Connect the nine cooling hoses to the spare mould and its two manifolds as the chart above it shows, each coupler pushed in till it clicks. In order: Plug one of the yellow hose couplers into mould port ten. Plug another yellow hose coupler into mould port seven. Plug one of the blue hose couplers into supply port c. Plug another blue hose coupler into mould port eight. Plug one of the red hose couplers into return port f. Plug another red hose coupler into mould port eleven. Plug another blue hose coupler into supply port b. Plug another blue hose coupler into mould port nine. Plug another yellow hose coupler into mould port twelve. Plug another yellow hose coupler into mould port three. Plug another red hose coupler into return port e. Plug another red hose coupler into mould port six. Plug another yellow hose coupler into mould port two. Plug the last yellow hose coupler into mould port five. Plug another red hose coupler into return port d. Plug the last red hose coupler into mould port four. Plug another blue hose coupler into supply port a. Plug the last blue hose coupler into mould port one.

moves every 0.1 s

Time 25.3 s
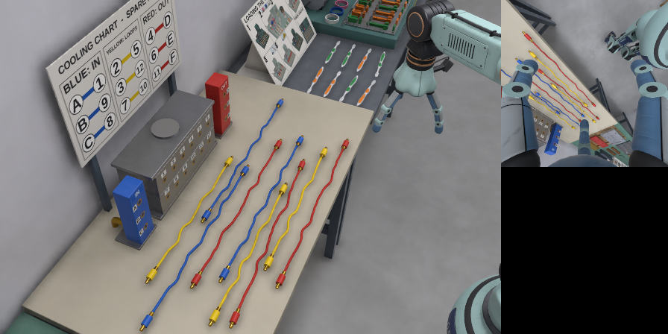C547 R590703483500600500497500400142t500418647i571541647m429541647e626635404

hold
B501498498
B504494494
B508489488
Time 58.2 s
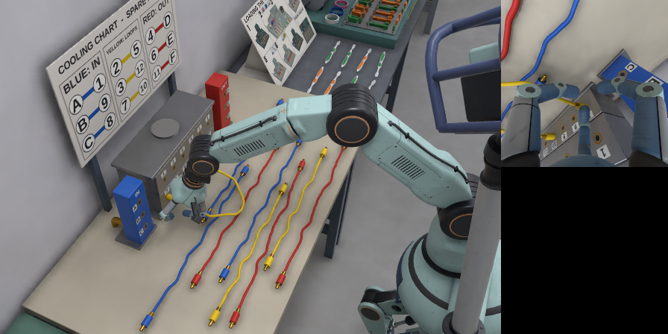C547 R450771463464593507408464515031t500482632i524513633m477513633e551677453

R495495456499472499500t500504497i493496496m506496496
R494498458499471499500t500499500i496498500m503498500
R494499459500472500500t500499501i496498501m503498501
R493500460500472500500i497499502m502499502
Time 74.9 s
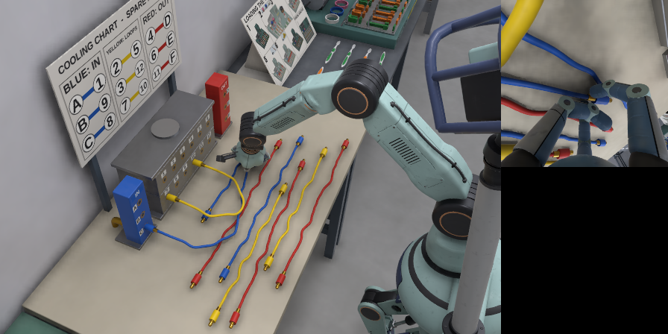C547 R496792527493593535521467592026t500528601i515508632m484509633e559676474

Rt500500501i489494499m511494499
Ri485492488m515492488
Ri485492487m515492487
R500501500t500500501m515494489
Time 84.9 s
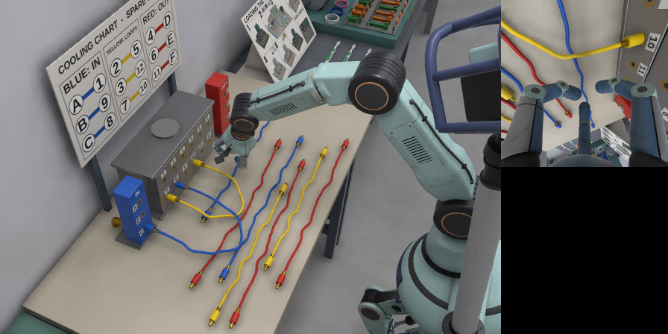C547 R489769518487594533467465587025t500485631i524513635m483510632e565667467

R536503531500530499500i498499496m503498501
R537504533500531500500i495497499
R537505534500530500500t500498500i494496499m502499499
R538506535500528499500t500509495i487493492m512493491
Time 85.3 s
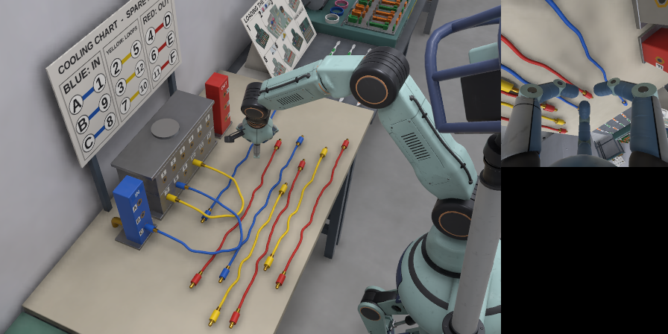C547 R505771533503594534509465593023t500482632i520511632m484509632e567667472

R537508535500525499500t500500501i496498500m501500500
R530511528500518500500t500499500i499499500m501499500
R524514520500512500500t500495503i502501504m495503504
R513509510
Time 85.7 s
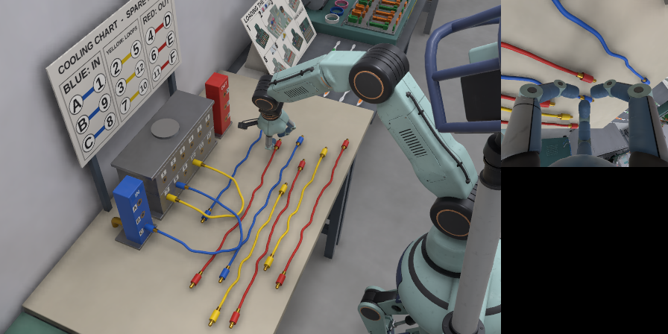C547 R518776544511594532531466589019t500482632i516509632m486508631e568669479

hold
hold
hold
Rt500505504
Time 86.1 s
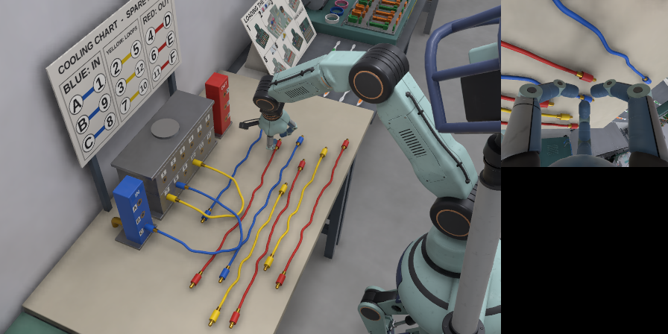C547 R518776544511594533531466589020t500482633i516509633m484509632e568670479

Rt500513504
R500500500500501500500t500519495
Rt500524484
Rt500524482
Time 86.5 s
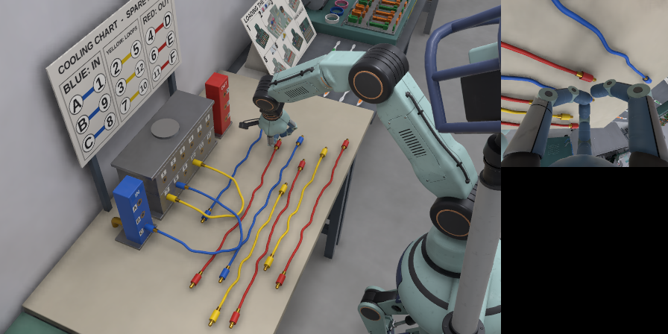C547 R518776544511594532532466588012t500506626i516509633m484509632e568670479

Rt500521480
Rt500518480
Rt500512485
hold
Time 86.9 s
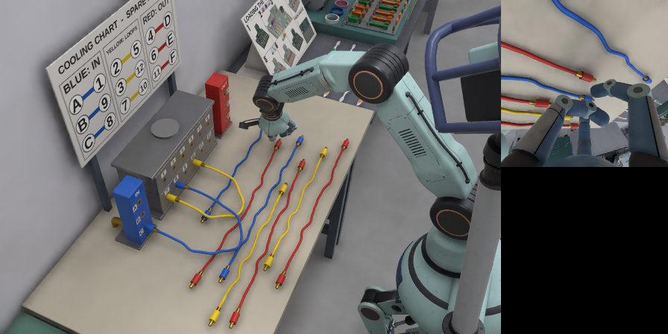C547 R518776544511594532532466588026t500527604i516509633m484509632e568670479

hold
R499521499499500500500
R498540499498501500500
R498536500
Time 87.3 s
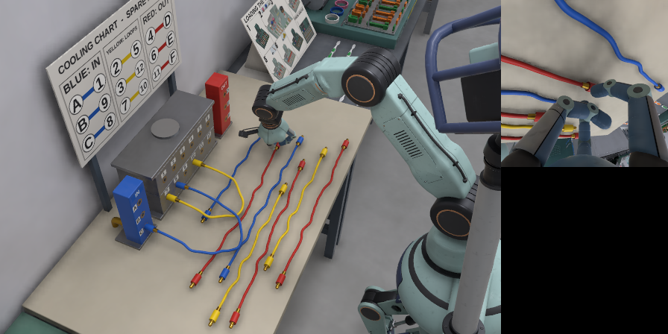C547 R517787544512594531533467589027t500528603i516509633m484509632e565674482

R499522500
R500512499t500500499
R500508499t500500498
hold
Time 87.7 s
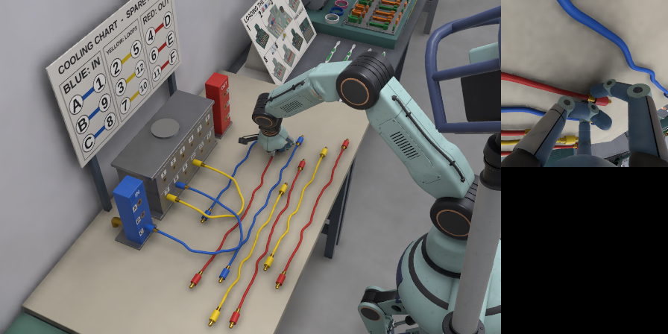C547 R517792543512594531533467589027t500528602i516509633m484509632e563677483

hold
Rt500500501
hold
Rt500500502i491495502m509495502
Rt500500501i490494500m510494499
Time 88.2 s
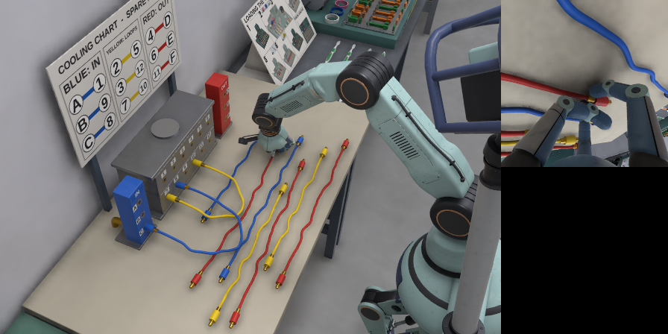C547 R517792543512594531533467589022t500528602i513507634m488507634e563677483

Ri485492488m515492488
R500501500i485492487m515492487
Rt500500499i485494489m515494489
Rt500500498i486498493m514498493
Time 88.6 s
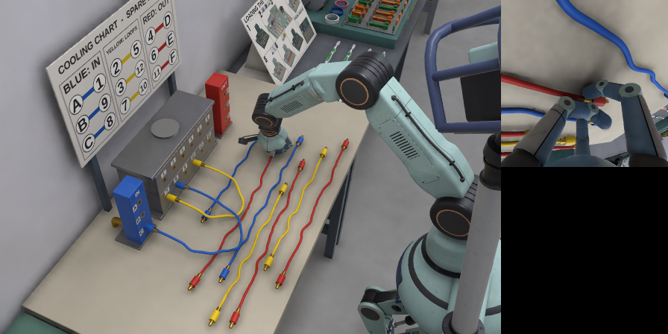C547 R517792544512594531533467589016t500528602i510501630m490501630e563677483

hold
hold
Rt500500501
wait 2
R500488502502499500500
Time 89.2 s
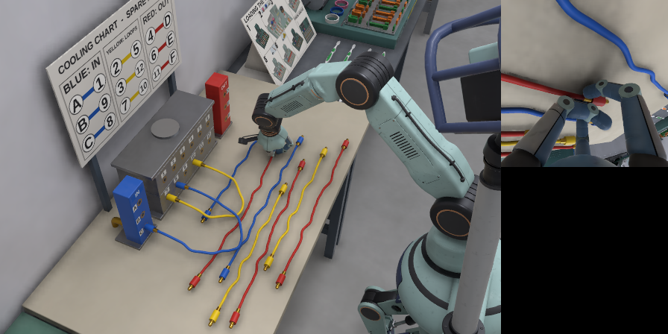C547 R517792543512594531533467589016t500528602i510501631m490501631e563677483

R501475506503499499500
R501466514504498498500
R501462524504496498500
R501461534504494498500
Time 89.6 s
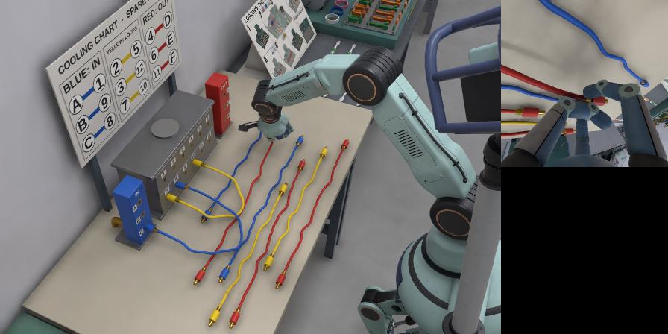C547 R517781548512593536530462588016t500528602i510501631m490500631e567673482

R501462540505492499500
R501465544505488499500
R500468543504484499500
R497476531503479500500
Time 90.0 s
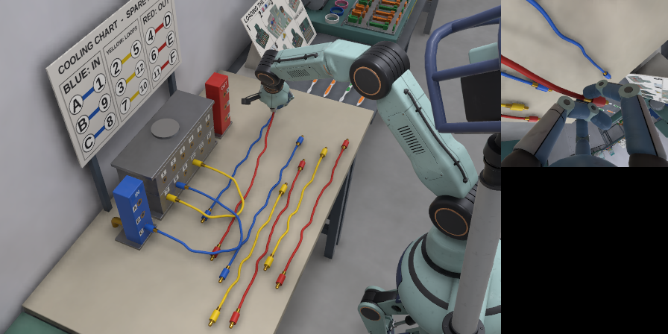C547 R517763568506590543512456589016t500528602i510501631m490500631e571672486

R493484516502475500500
R490490504501474500500
R488495496500474500500
R487499490499473500500
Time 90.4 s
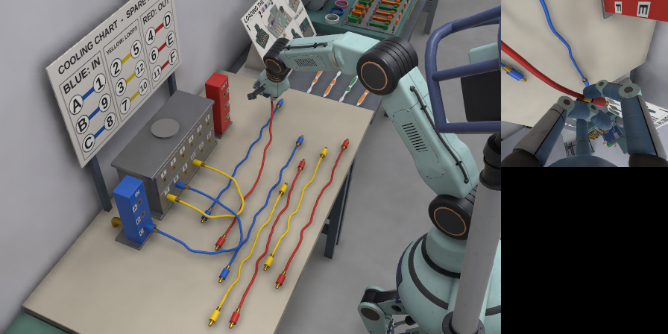C547 R513758571489589544478455586016t500528602i510501631m490500631e574669485

R487500486498473500500
R487501484498474499500
R486503483498474499500
R485507484498473499500
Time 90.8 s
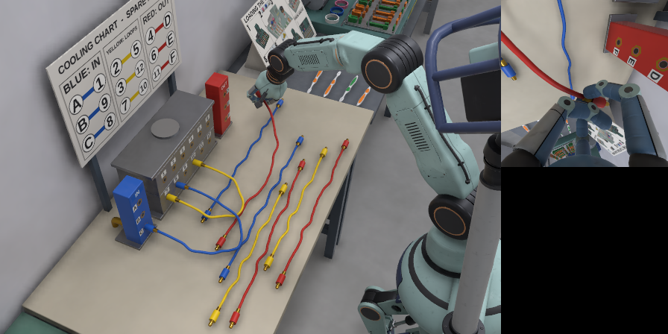C547 R506759565475591534446457572016t500528602i510501631m490500631e576667484

R485510486498473499500
R484518490498474498500
R483526493498475497500
R483534499498482497500
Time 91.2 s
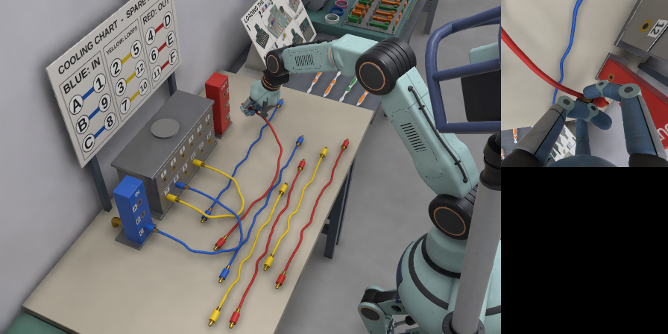C547 R499766559467592520420461547016t500528602i510501631m490500631e573672488

R483538503498488498500
R486534505499494499500
R490525505500498500500
R495513503500499500500
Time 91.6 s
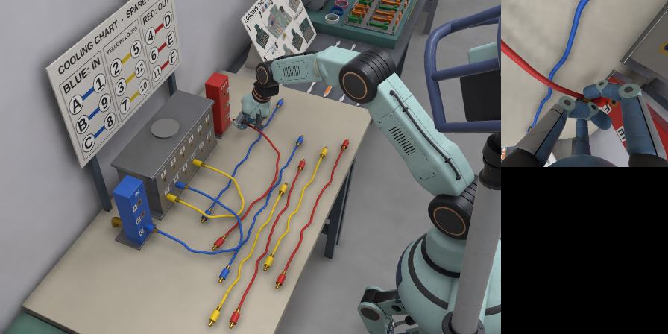C547 R493781561467593515415464538016t500528602i510501631m490500631e566683495

R498504501
hold
hold
R496498501
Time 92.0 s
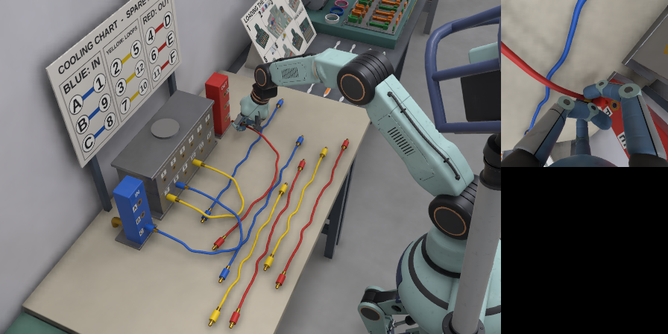C547 R492782561467593515415464538016t500528602i510501631m490500631e566684495

R492496502
R492497502
R493498502
hold
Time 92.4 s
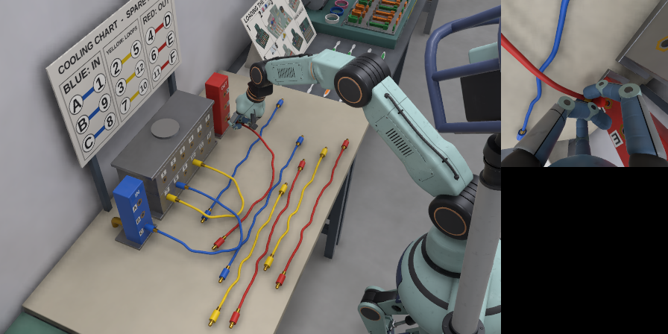C547 R489781562467593515415464538016t500528602i510501631m490500631e564686496

hold
hold
R499500501
R498502502
R498503503
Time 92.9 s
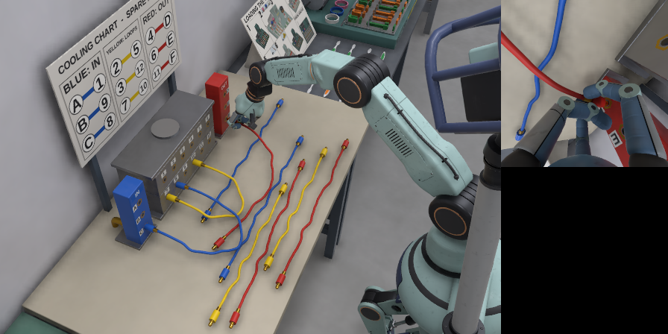C547 R488781562467593515415464538016t500528602i510501631m490500631e564687496

R498502504
R498502504
R497502504
R497501503
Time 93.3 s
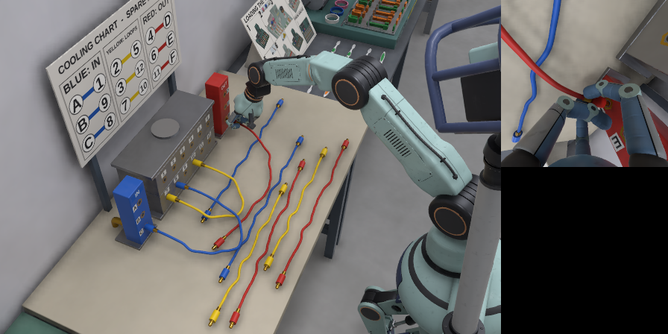C547 R487782564468593514415464538016t500528602i510501631m490500631e563689497

R497499502
R497498502
R496497502
R496497503
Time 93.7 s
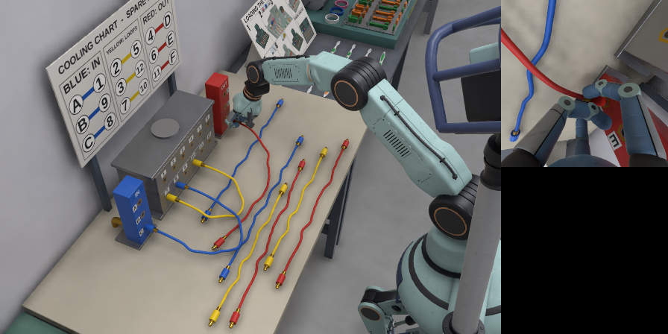C547 R486781565467593515415464538016t500528602i510500631m490499631e563690497

R496499503
R495500503
R493499503
R492499503
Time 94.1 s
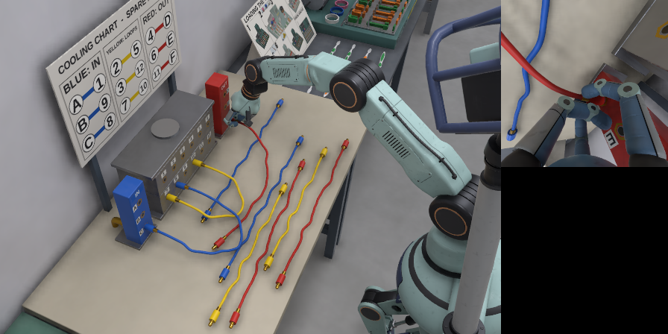C547 R485781565468593514414464538016t500528602i510498630m490498630e562692498

R492500503500500501500
R491500504
R491501504
R491501504
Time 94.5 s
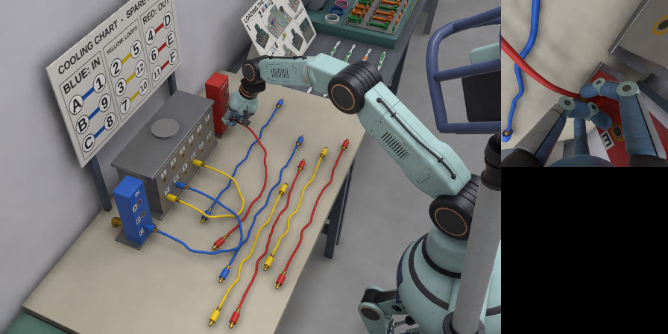C547 R483781566467593514415464538017t500528602i510496629m490496629e561694499

R499500500500500500500
hold
hold
hold
hold
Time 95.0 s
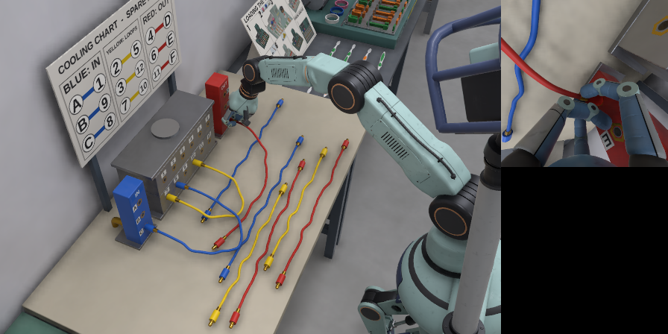C547 R483781566467593514415464538017t500528602i510497630m490496630e561693499

hold
R503500498
R507499496
R506500497
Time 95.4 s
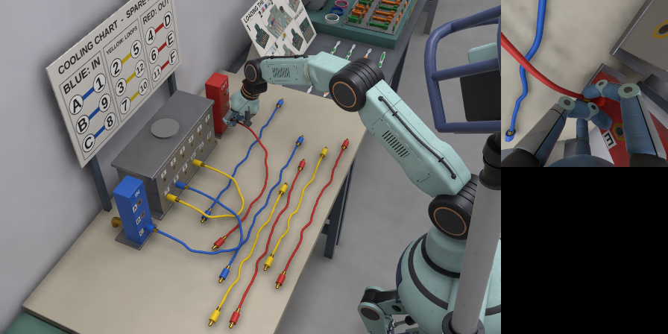C547 R485781565467593514415464538016t500528602i510501632m490501632e562691498

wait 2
R502500499
Ri505503503m494503503
Ri514509507m486509507
Ri517512509m484512509
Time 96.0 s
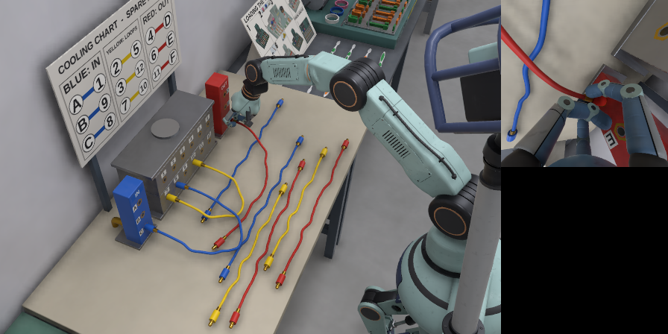C547 R485781565467593514415464538022t500528602i514505635m486505635e563691498

Rt500500501i516512508m484512508
Ri502503505m498503505
Ri495498503m505498503
Ri493496503m507496503
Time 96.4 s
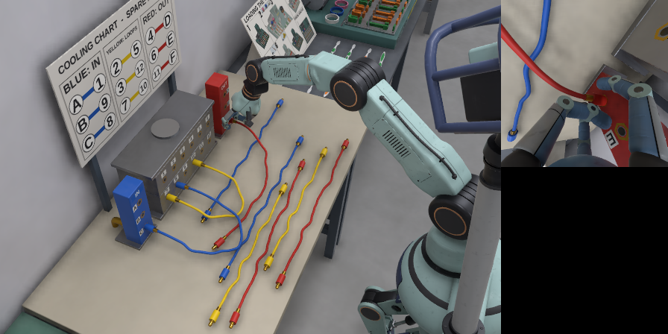C547 R486781565467593514415464538040t500528603i525514644m475513643e563691498

Ri495498503m504498503
Rm502499502
hold
hold
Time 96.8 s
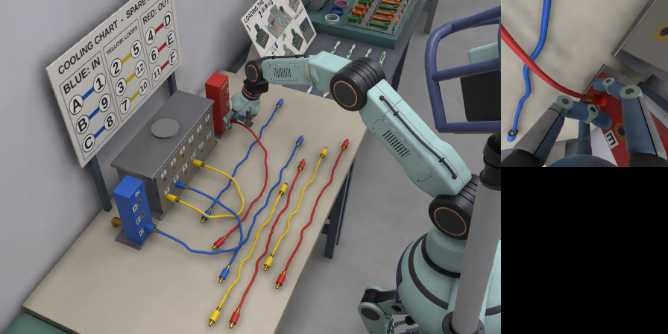C547 R485781565467593514415464538034t500528603i520512646m479511646e563691498

R505486485t500477520i508505487m492505487
R508474468t500454530i508504486m493505487
R507474453500499500500m490507495
R504484443500496499500i497498496m486508510
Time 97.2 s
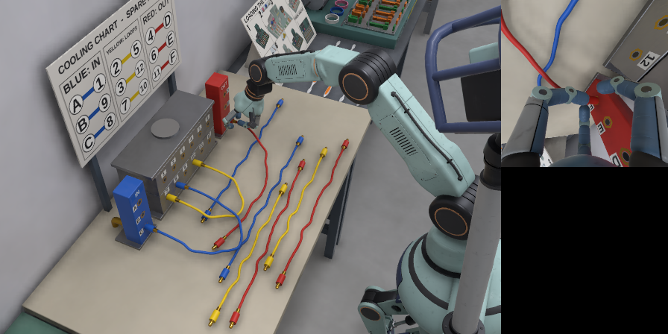C547 R488773553466593514415463537030t500491630i526515634m473515635e566678489

R501491439500489499500i493496499
R498496438499482499500t500500499i497498498m504497496
R496499439499477499500t500508495i491495494m521488485
R495500440499475499500t500499500i496498500m507496488
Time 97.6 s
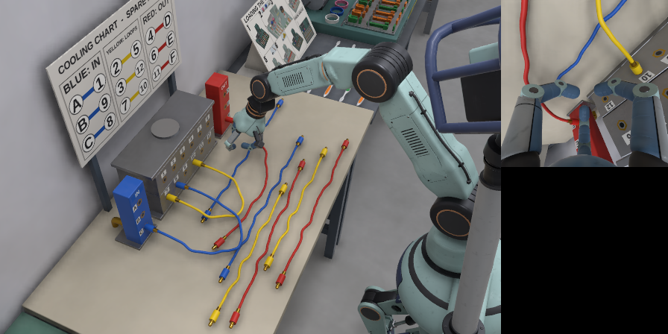C547 R488770526465593507408464515030t500485631i520511631m473515638e570667477

R494500439499473499500i498499502m505497495
R494500438499472499500i499500503m505497500
R494501438499471499500i498499501m504498500
R495503440499471499500m505498499
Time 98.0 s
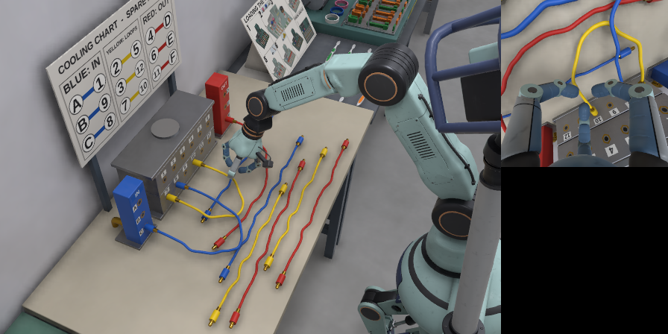C547 R486770498466594492409465477023t500482632i517510633m481511633e571663469

R494504440499472500500t500502499i496498498m505498498
R494505440499473500500t500509494i488493491m513492491
R494506444500477500500t500501499i497498499m503498499
R494507449500481499500t500497502i503502503m499500503
